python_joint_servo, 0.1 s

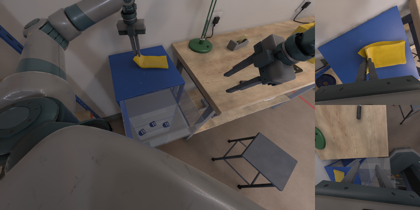R joints 114 43 -101 125 -79 63 -36, 517 -94 346, 16 33 -93, -86 -41 -30, 60. L joints 81 59 -69 100 89 -102 -113, 593 400 277, 2 -4 -100, 45 -89 4, 7. Torso joints 629. Camera 115 32 673, 46 23 -86, 44 -90 0
right.servo_j([1.987, 0.747, -1.766, 2.182, -1.385, 1.108, -0.629])
right.gripper.move(0.060)
left.servo_j([1.422, 1.036, -1.200, 1.750, 1.555, -1.785, -1.973])
left.gripper.move(0.007)
torso.move(0.629)

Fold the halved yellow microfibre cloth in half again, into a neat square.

right.servo_j([1.983, 0.748, -1.770, 2.185, -1.392, 1.103, -0.627])
left.servo_j([1.546, 0.888, -1.330, 1.684, 1.557, -1.852, -1.882])
torso.move(0.632)
